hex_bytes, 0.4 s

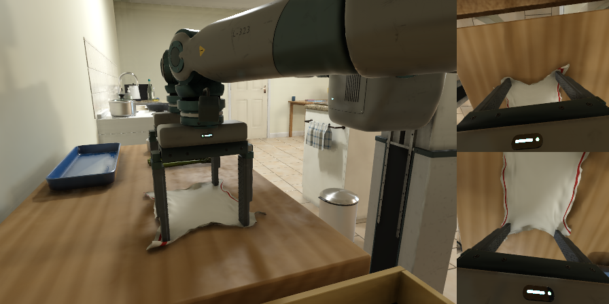R -98 222 592, 0 100 0, -95 0 -33, 120. L -40 222 401, 0 100 0, -94 0 -34, 121. Base. Camera 235, 0 24 97, 100 2 0

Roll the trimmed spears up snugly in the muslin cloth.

8048037D48008008000A47FA7FC7CD8008008000D9800800800
